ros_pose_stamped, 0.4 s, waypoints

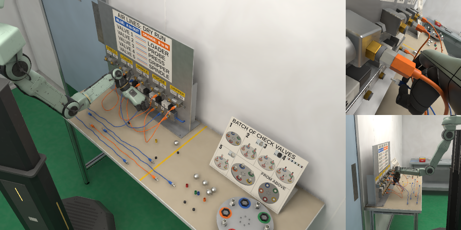R 544 -364 73, 14 -14 -98, -48 -88 5, 0, tips 22 43 128, 24 68 131, 8 54 76, -13 51 67. Base. Camera -844 -903 1464, 69 18 -70, 25 -97 0
pose: {position: {x: 0.5436, y: -0.3641, z: 0.0731}, orientation: {x: 0.964, y: -0.244, z: 0.087, w: 0.050}}
gripper: {position: 0.0000}
thumb: {thumb_x: 0.0222, thumb_y: 0.0432, thumb_z: 0.1283}
index: {index_x: 0.0244, index_y: 0.0683, index_z: 0.1309}
middle: {middle_x: 0.0079, middle_y: 0.0544, middle_z: 0.0755}
ring: {ring_x: -0.0134, ring_y: 0.0513, ring_z: 0.0672}
base: {forward: 0.0000, left: 0.0000, turn_left: 0.000}

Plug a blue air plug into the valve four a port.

pose: {position: {x: 0.5465, y: -0.3666, z: 0.0640}, orientation: {x: 0.964, y: -0.245, z: 0.090, w: 0.050}}
thumb: {thumb_x: 0.0253, thumb_y: 0.0619, thumb_z: 0.1181}
index: {index_x: 0.0284, index_y: 0.0503, index_z: 0.1196}
middle: {middle_x: 0.0079, middle_y: 0.0544, middle_z: 0.0754}
ring: {ring_x: -0.0134, ring_y: 0.0513, ring_z: 0.0671}
